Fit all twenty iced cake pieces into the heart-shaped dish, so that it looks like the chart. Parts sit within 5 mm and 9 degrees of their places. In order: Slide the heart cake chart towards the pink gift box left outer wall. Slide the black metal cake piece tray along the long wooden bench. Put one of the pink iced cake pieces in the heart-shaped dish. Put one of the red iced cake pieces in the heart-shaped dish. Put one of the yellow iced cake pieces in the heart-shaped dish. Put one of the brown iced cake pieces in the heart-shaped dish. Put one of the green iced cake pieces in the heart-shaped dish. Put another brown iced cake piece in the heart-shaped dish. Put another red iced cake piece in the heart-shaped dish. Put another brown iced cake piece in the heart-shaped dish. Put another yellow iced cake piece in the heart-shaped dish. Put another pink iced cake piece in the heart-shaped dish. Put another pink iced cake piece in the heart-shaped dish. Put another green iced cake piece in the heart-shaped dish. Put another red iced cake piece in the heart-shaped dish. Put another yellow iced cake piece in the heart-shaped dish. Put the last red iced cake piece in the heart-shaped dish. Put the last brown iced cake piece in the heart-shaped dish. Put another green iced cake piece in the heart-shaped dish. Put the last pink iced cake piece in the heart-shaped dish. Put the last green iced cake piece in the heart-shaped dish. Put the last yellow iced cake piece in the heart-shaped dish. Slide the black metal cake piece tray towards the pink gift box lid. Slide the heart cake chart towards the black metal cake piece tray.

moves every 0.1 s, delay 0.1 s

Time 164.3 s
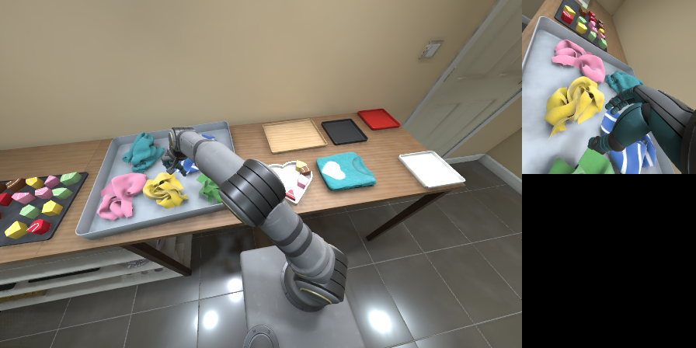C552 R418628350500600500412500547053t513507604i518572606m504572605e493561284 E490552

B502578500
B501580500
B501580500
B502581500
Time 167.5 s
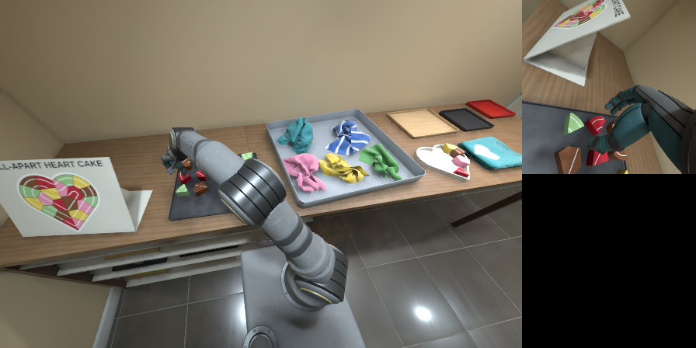C552 R419628350500600500412500547053t513507604i518572606m504572605e494561284 E490552

hold
hold
hold
hold
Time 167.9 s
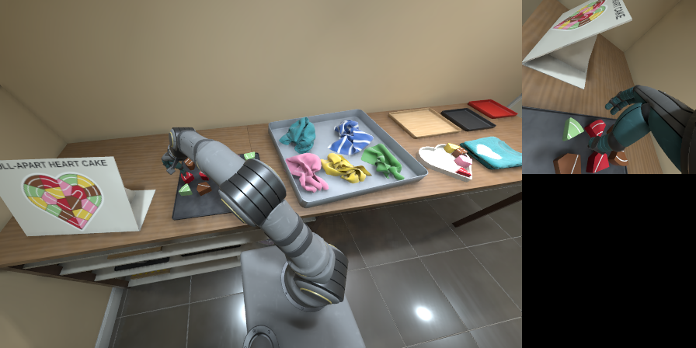C552 R419628350500600500412500547053t513507604i518572606m504572605e494561284 E490552

hold
hold
hold
R500503501
R499508501
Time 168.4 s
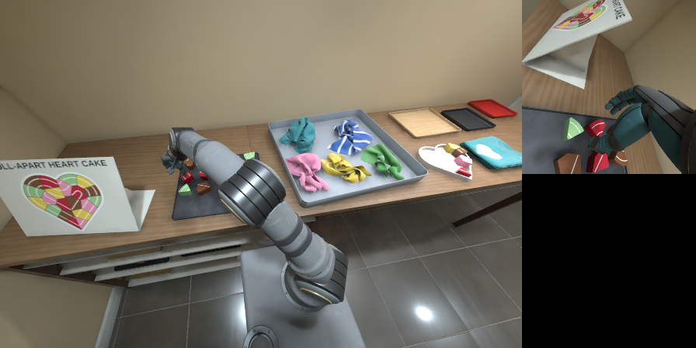C552 R419628350500600500412500547053t513507604i518572606m504572605e493561284 E490552

R497519502
R495528503
R494539503
R494546503
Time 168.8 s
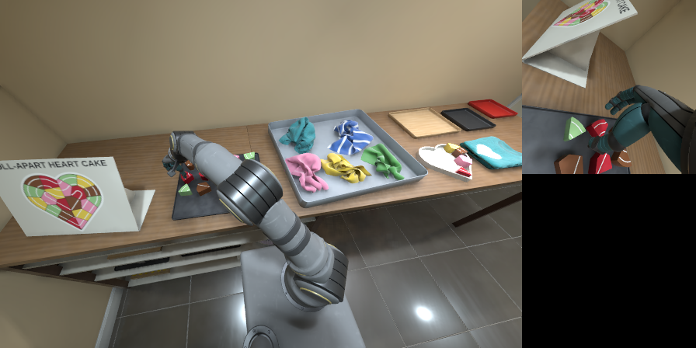C552 R418633351500600500412500547053t513507604i518572606m504572605e492563286 E490552

R497547503
R499543502500501501500
R501534501
R501524500
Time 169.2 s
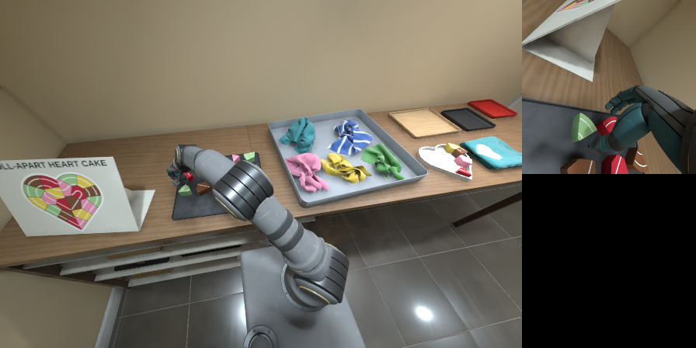C552 R416647352500600500412500547053t513507604i518572606m504572605e489568289 E490552

R501514500
hold
hold
hold
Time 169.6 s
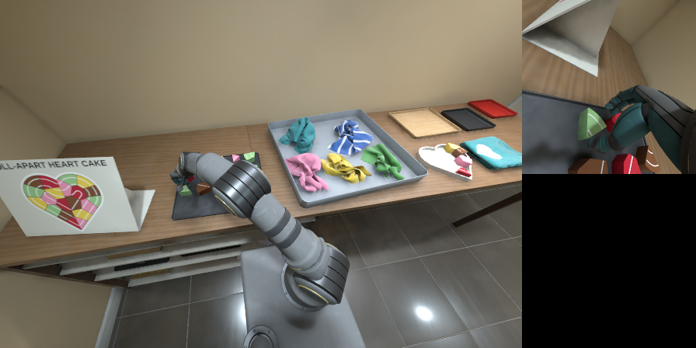C552 R416653351500600500412500547053t513507604i518572606m504572605e488570291 E490552

hold
R501501501
R501502501
R501505501
R501508501
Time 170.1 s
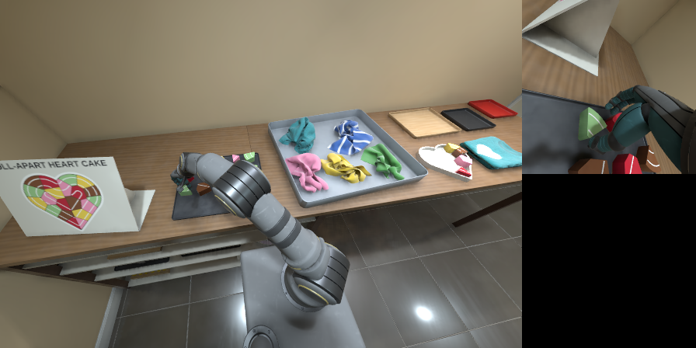C552 R416654352500600500412500548053t513507604i518572606m504572605e488570292 E490552

R501512501
R501514501500500499500
R501514501
R501512501
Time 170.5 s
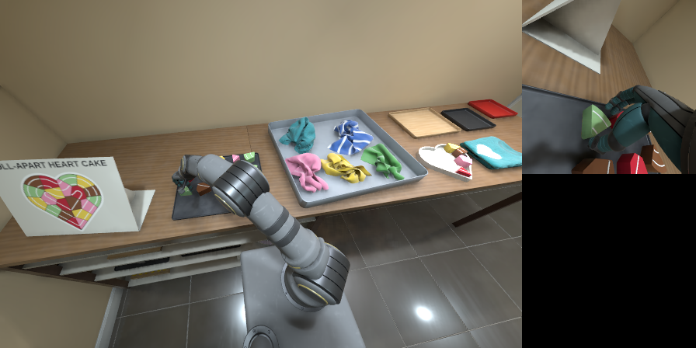C552 R416657352500600500412500548053t513507604i518572606m504572605e488571293 E490552

R501510500
hold
R501503500
hold
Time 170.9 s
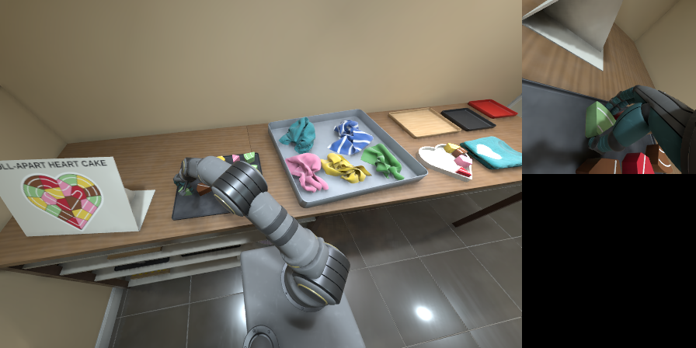C552 R416660352501600500412501548053t513507604i518572606m504572605e487573294 E490552

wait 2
Rt500506500i500496500m500495500
hold
Ri500496500m500495500
Rt500504500i500495500m500495500
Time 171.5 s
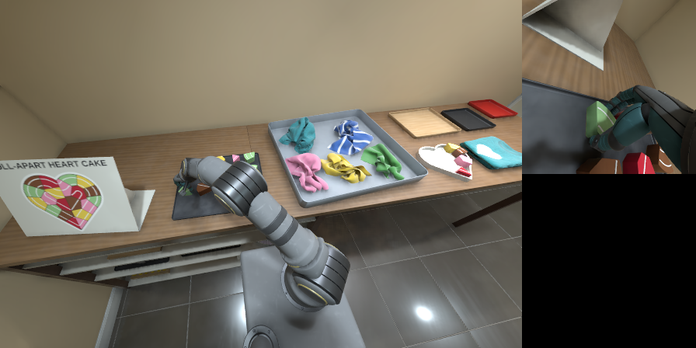C552 R416660352500600500412501548046t513510604i518569606m504568605e487573294 E490552

Rt500504500i500495500m500495500
Rt500504500i500498500m500495500
Rt500501500m500499500
Rt500505499i500496499m500499499
Rt500506499
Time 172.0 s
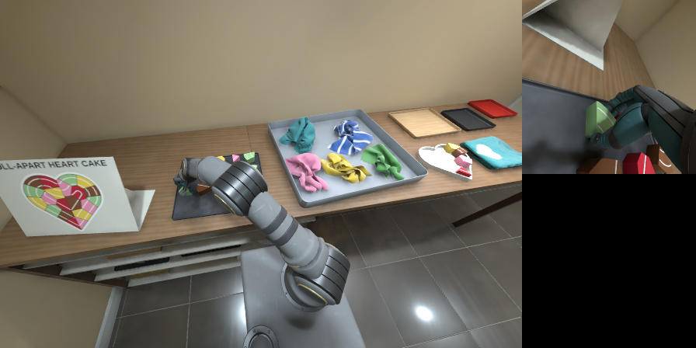C552 R416660352500600500412501548040t513512605i518566606m504564606e487573294 E490552

Ri500495499m500498499
Rt501506500i500496500
hold
hold
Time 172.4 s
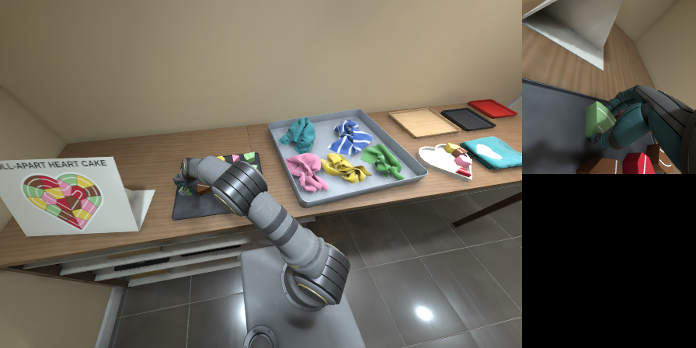C552 R416660352500600500412501548039t512513604i518565605m504564605e487573294 E490552

hold
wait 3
R500496500
R500491500
R500480499
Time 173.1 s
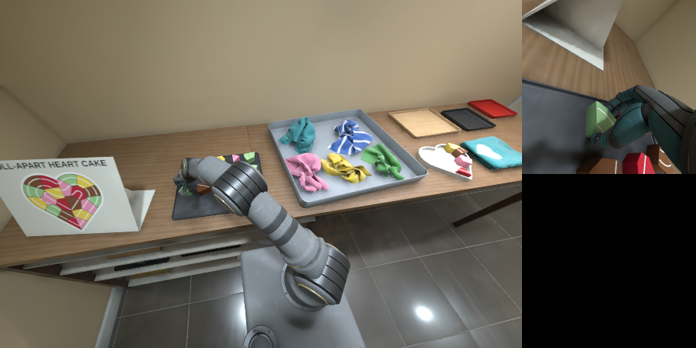C552 R416660352501600500412501548039t513513605i518565606m504564605e487573294 E490552

R501470499
R501460499
R501453500
R502448500e506485484
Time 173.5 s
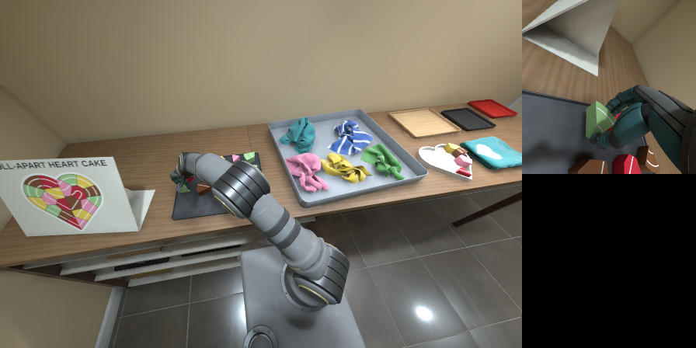C552 R416651351500600500412500548039t513513605i518565606m504564605e488570291 E490552

R502447500e506486485
R501450500
R501455500
R501466500
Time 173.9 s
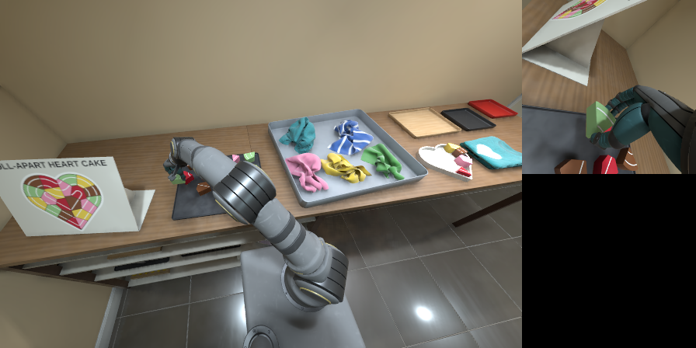C552 R416636351500600500412500548039t513513605i518565606m504564605e490565287 E490552

R501475501
R501486501
hold
hold
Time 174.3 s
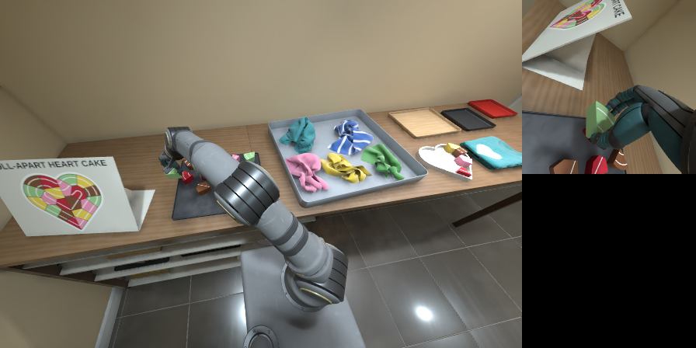C552 R416628352500600500412501548039t513513605i518565606m504564605e491564285 E490552

hold
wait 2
B500496500
B500490500
B501482500
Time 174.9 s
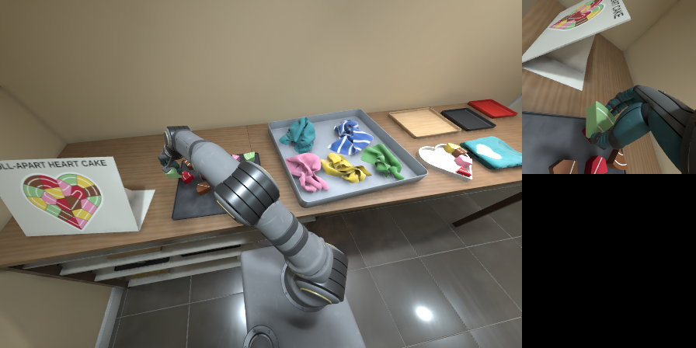C552 R416628352501600500412501548039t513513605i518565606m504564605e492564285 E490552

B502475500
B502467500
B502460500
B502453499
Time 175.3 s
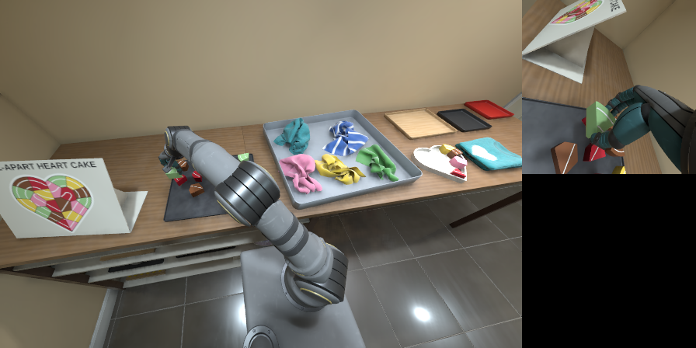C552 R416628352501600500412501548039t513513605i518565606m504564605e492563285 E490552

B503448499
B503442500
B504437500
B504433499
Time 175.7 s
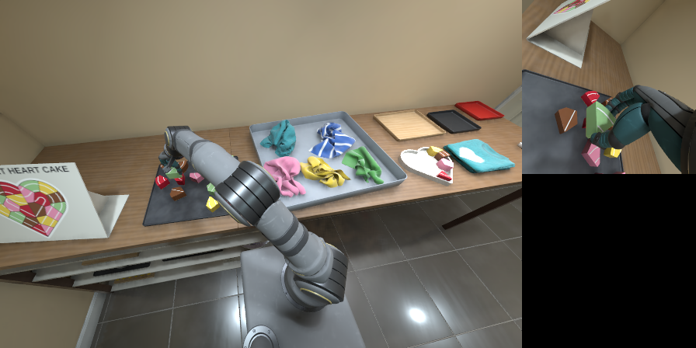C552 R416628352501600500412501548039t513513605i518565606m504564605e492563285 E490552

B504430499
B503426500
R501499500 B504424500
B504423500
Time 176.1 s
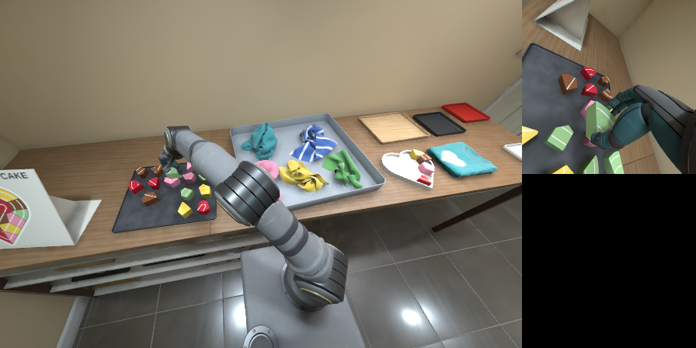C552 R416628352501600500412501548039t513513605i518565606m504564605e492563285 E490552

B504423499
B504423499
B504424499
B504426500
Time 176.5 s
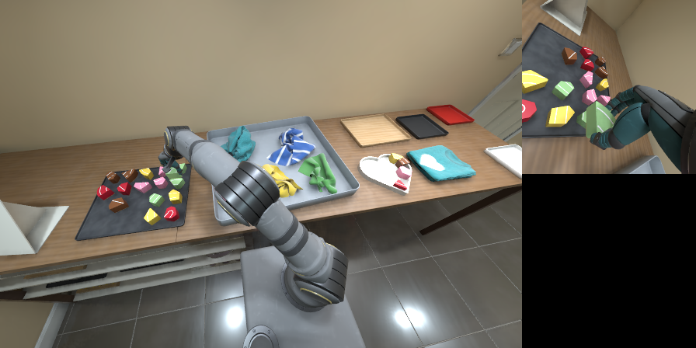C552 R416628352500600500412501548039t513513605i518565606m504564605e491564285 E490552

B504429500
B504432500
B503436499
B503441499
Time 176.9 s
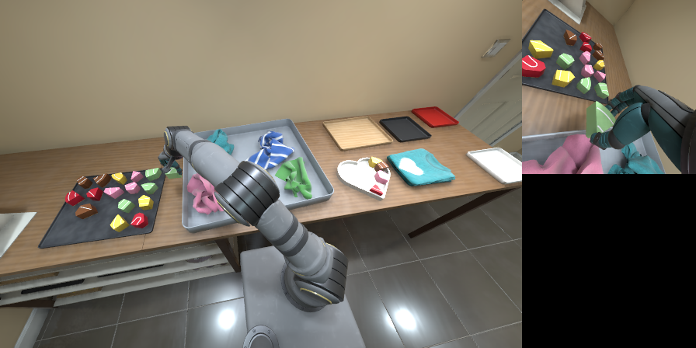C552 R416628352500600500412501548039t513513605i518565606m504564605e491564285 E490552

B503447500
B503453500
B502459500
B502466500
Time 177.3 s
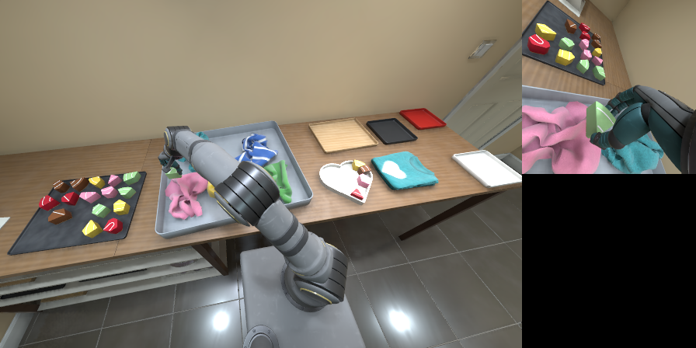C552 R415628351500600500412500548039t513513605i518565606m504564605e491564285 E490552

B501473500
B501480500
B500488500
hold
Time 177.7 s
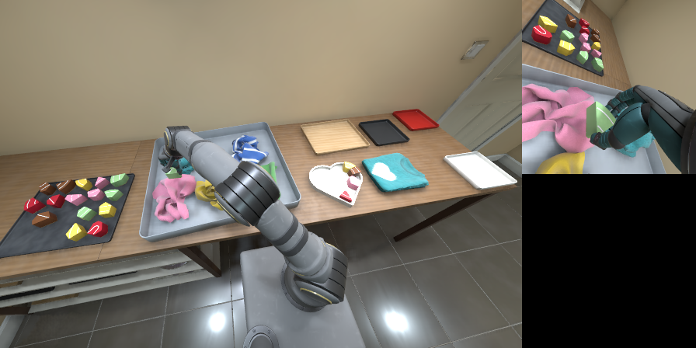C552 R416628351500600500412500548039t513513605i518565606m504564605e491564285 E490552

hold
hold
hold
hold
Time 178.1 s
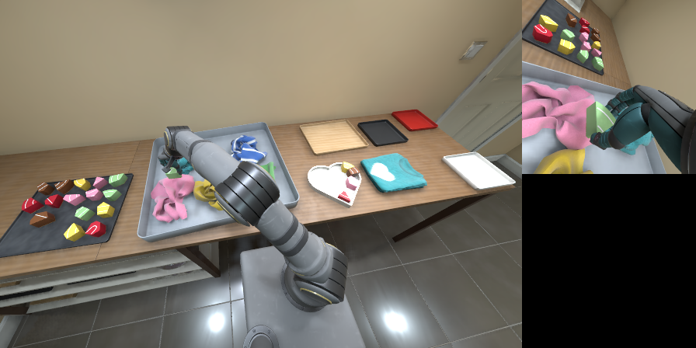C552 R416628352501600500412501548039t513513605i518565606m504564605e491564285 E490552

R505499501500502500500
R511500501500504500500
R521500502500509500500
R531500502500513500500
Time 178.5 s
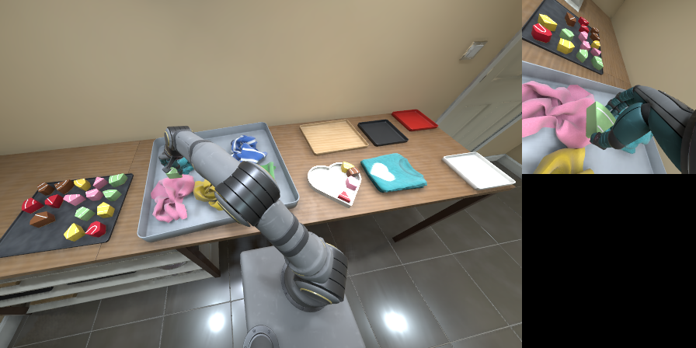C552 R417628352501600500413501549039t513513605i518565606m504564605e492563285 E490552

R542500503500518500500
R549500503500522500500
R553500505500524500500
R555500505500525500500
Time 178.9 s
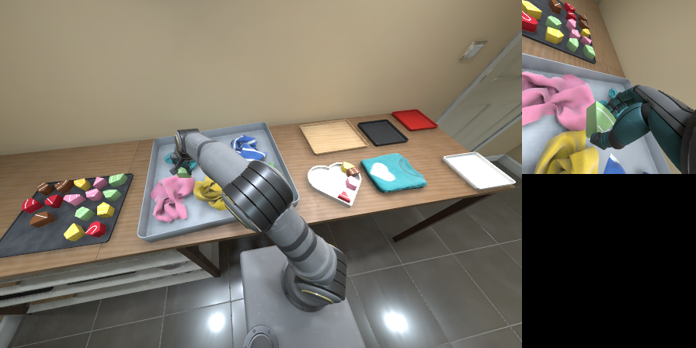C552 R427628352500600500422500562039t513513605i518565606m504564605e496558280 E490552

R555500505500525500500
R556501505500525500500
R557501505500525500500
R558501506500525500500
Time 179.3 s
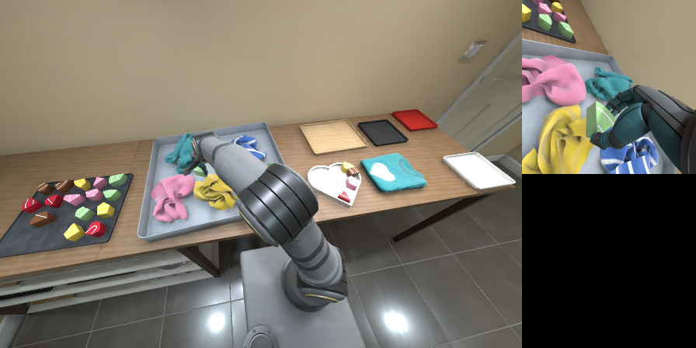C552 R443628353500600500441500581039t513513605i518565606m504564605e503553274 E490552

R558501506499525500500e512493482
R557501506499525500500
R556501506500525500500
R556500506500525499500
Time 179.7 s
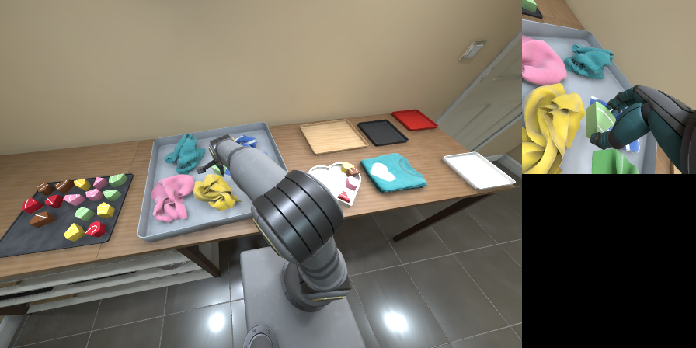C552 R461629355499600500464500593039t513513605i518565606m504564605e507550269 E490552

R557500506500525499500
R557500505500525499500
R556500505500525500500
R556500505500525500500
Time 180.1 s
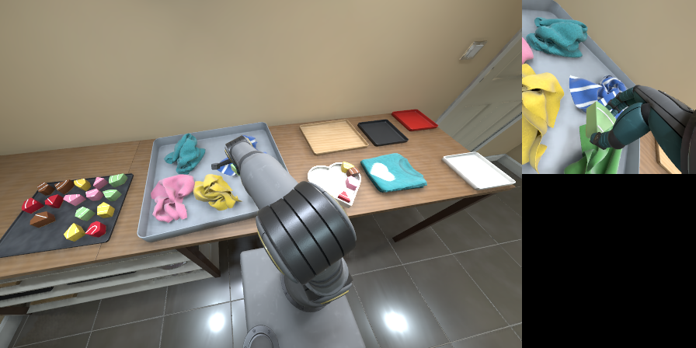C552 R478629356499600500490500599039t513513605i518565606m504564605e508550264 E490552

R556500505500525500500
R556500504500525499500
R556500504500525499500
R556500504500525499500
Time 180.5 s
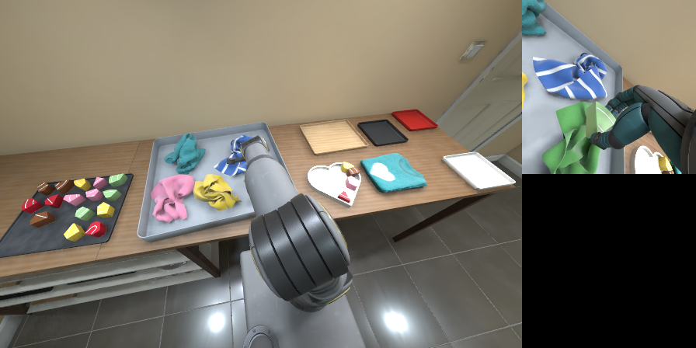C552 R495630357499600500516500599039t513513605i518565606m504564605e506551261 E490552

R556501505500525499500
R557501506500525500500
R556501506500525500500
R556501506500525500500
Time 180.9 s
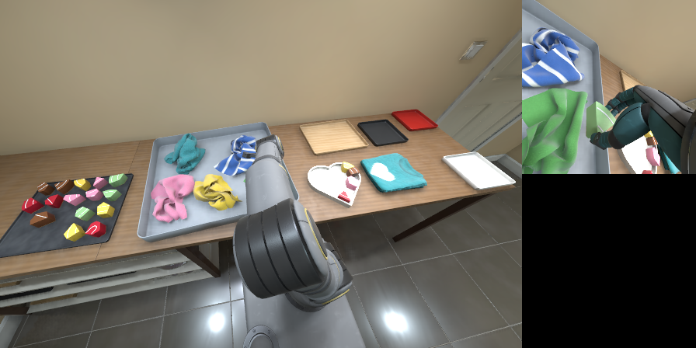C552 R512630358499600500541500591039t513513605i518565606m504564605e501553261 E490552

R556501505500525499500
R556501505500525499500
R556501504500525499500
R556501504499525500500
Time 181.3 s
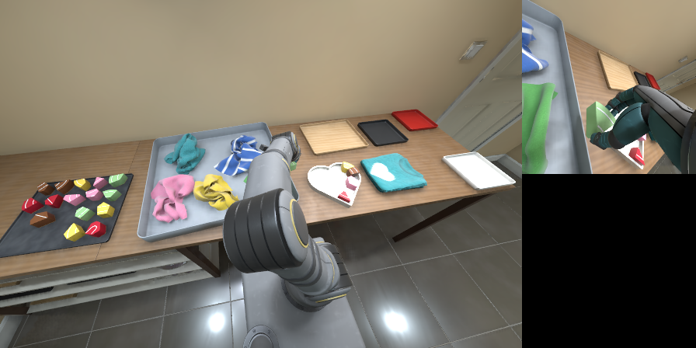C552 R529630360499600500564500577039t513513605i518565606m504564605e498554267 E490552

R556501505500525500500
R556501505500525500500
R556501505500525500500
R556501505500525500500
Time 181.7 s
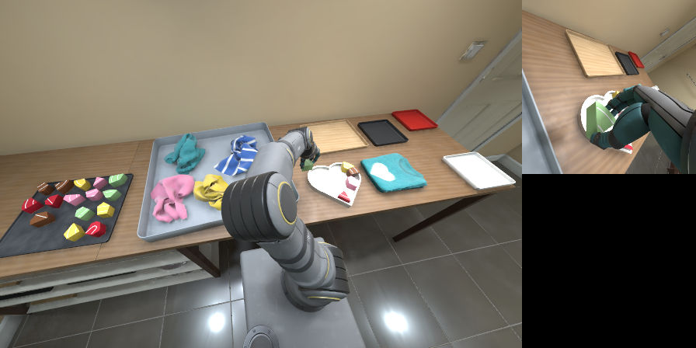C552 R546630361499600500582501557039t513513605i518565606m504564605e496557276 E490552

R556501505500525499500
R556501505500524499500
R556502505500524499500
R556502505500525500500
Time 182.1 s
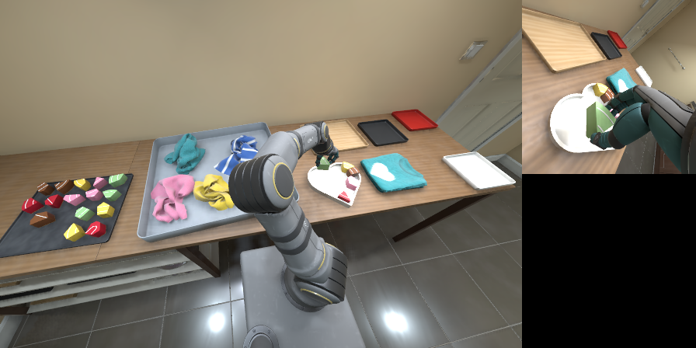C552 R563631362499600500594501534039t513513605i518565606m504564605e498560289 E490552

R556502505500525500500
R556501505500525500500
R556501505500525500500
R556501505500524500500
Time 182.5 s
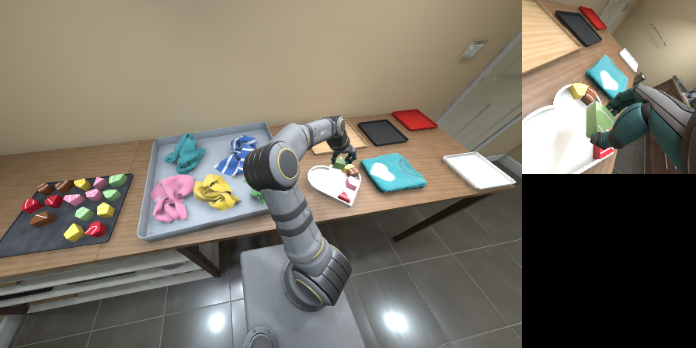C552 R580631363499600500600501508039t513513605i518565606m504564605e503566302 E490552

R556501505500524500500
R555504504500524499500
R550517503501522499500
R543532503502519499500
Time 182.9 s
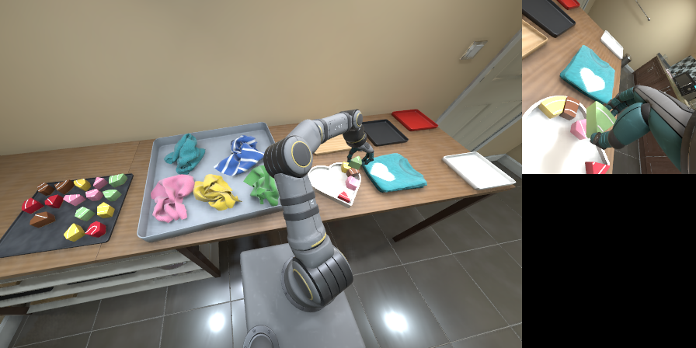C552 R597632365499600500598501482039t513513605i518565606m504564605e514574314 E490552

R529544502502513499500
R517548501502508500500
R507541499502503500500
R502531499
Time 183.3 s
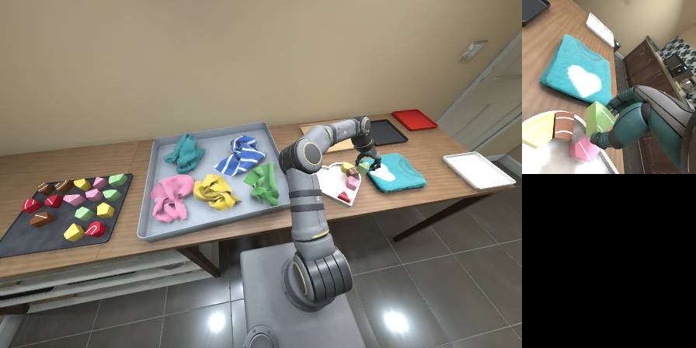C552 R607643365500600501594500466039t513513605i518565606m504564605e522583322 E490552

R500518499
hold
R500503500
hold
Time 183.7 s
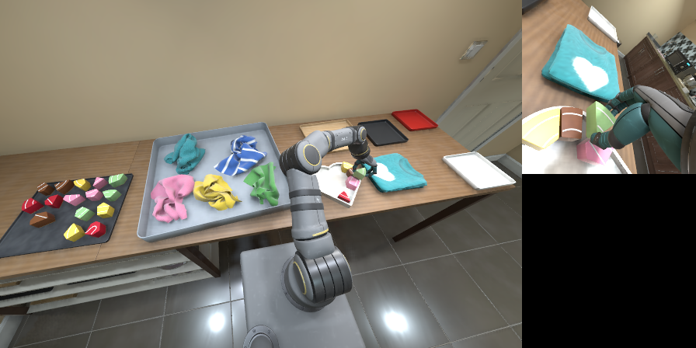C552 R608651365500600502594501465039t513513605i518565606m504564605e523586323 E490552

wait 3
R500500500
R500501500500500499500
R500502500
R500503499501501499500
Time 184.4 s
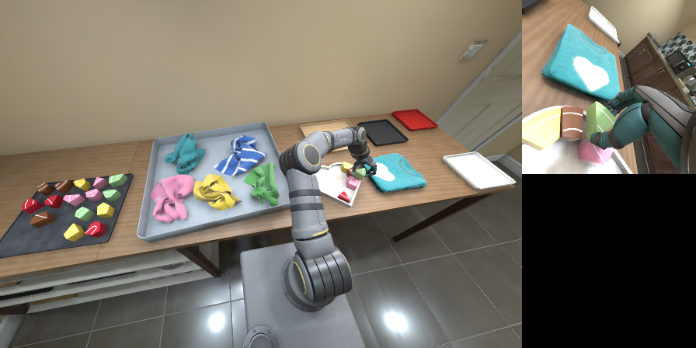C552 R608651365500600503594501465039t513513605i518565606m504564605e523586323 E490552

R500504499
R499506499
R499506500500500499500
R499507500
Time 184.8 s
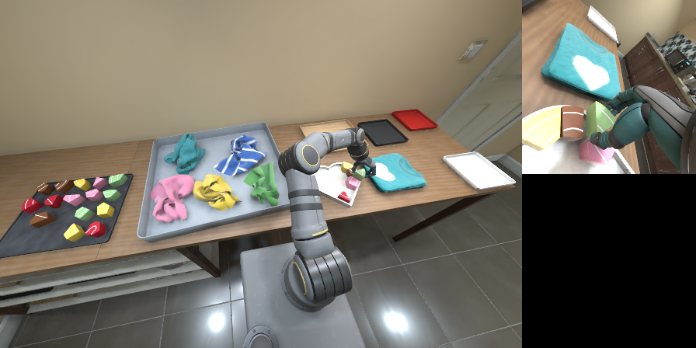C552 R608652365501600503593500464039t513513605i518565606m504564605e522586323 E490552

R500507500
R500507500
R499506500
R498504501
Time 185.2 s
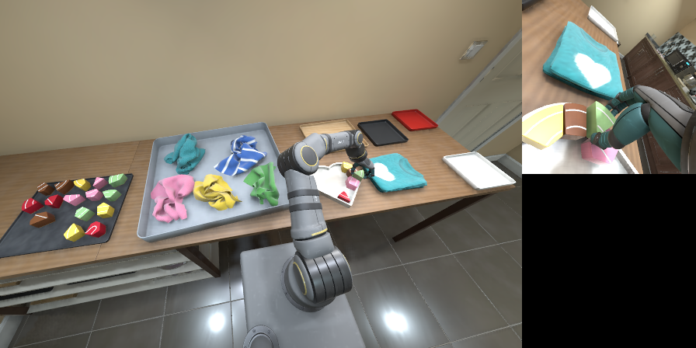C552 R608654365502600503593499464039t513513605i518565606m504564605e522587324 E490552

R497502501
R498501501
hold
hold
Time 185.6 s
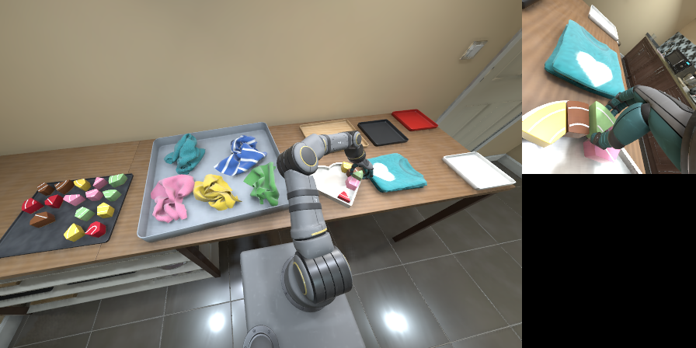C552 R607655365502600503593499464039t513513605i518565606m504564605e521588324 E490552

hold
R500500500
R499500500
R499500500501500501500
R499501500501499501500
hold
R500502500
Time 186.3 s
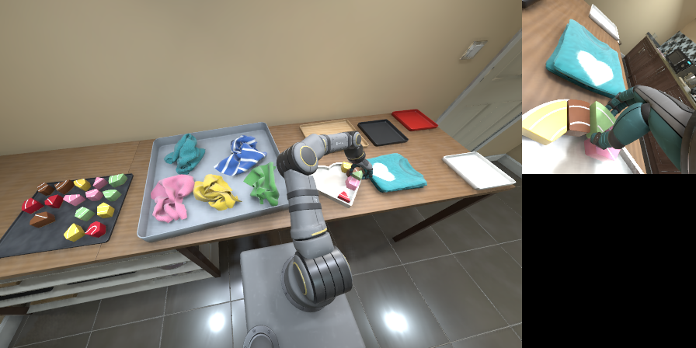C552 R607656365501600504594500465039t513513605i518565606m504564605e521588324 E490552

R500503500
R500503500
R500503500
R500502500
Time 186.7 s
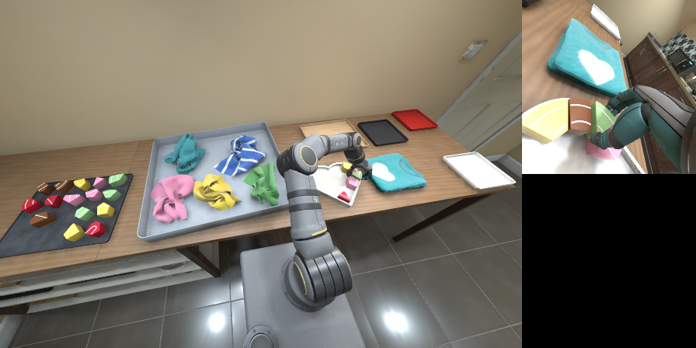C552 R607657365501600504594501465039t513513605i518565606m504564605e521588324 E490552

hold
hold
hold
R500500500t500504499m500499500
Rt500501500i500499500
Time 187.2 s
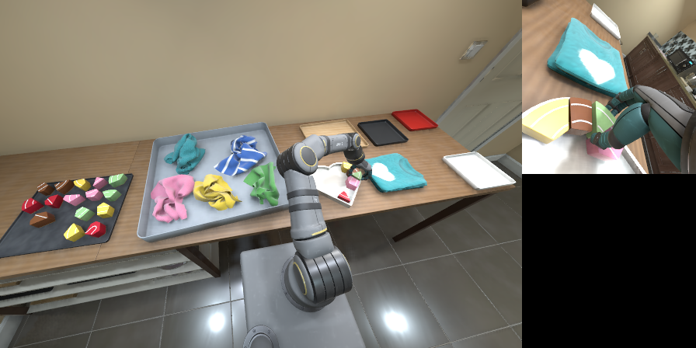C552 R607657365501600504594501465039t513513605i518565606m504564605e521588324 E490552

Rt500499500i500501500m500501500
Rt500499500i500502500
Rt500498500i500502500m500502500
Rt500498500i500503500m500503500
Rm500503500
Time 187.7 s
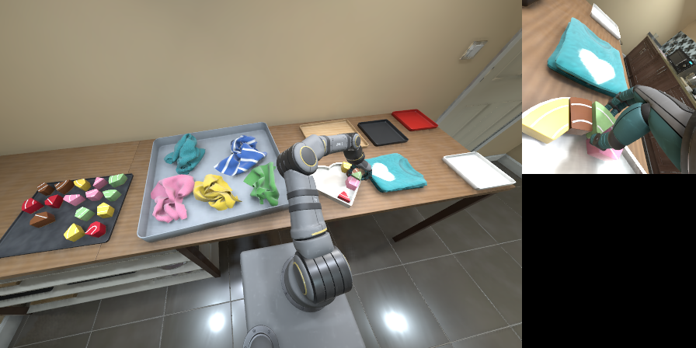C552 R607657365501600504594501465042t513511605i518567606m504565605e521588324 E490552

hold
hold
Rm500501500
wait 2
R500495500
R500488500
R497476501500498500500
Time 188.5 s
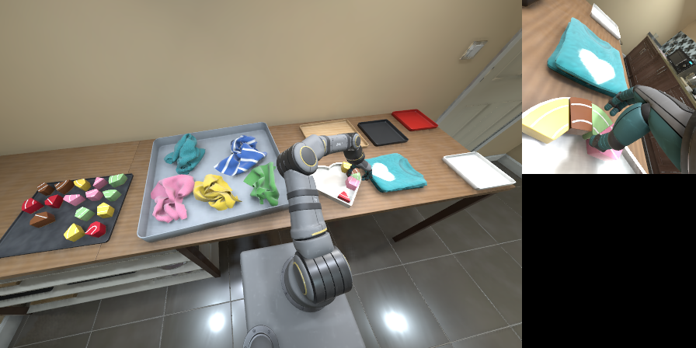C552 R607657365501600504594501465046t513510605i518569606m503569605e521588324 E490552

R492466502500496500500
R481466503500490500500e481479486
R469473504499484500500
R460481504499479500500
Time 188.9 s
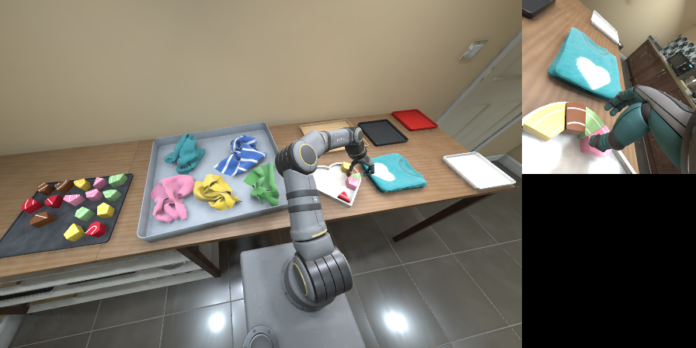C552 R605649366501600504595500469046t513510605i518569606m503569605e519583321 E490552

R455485505499477500500m500501500
R454487505499476500500
R454487505499476500500t500499500
R454487506499476500500
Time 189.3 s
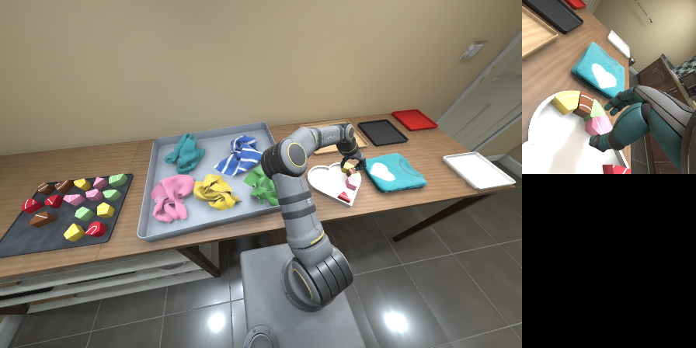C552 R592643367500600504600500491047t513510605i518569606m503569605e510576314 E490552

R453487506499476500500i500501500
R453488506499476500500
R453488505498476500500m500501500
R453488505498477500500
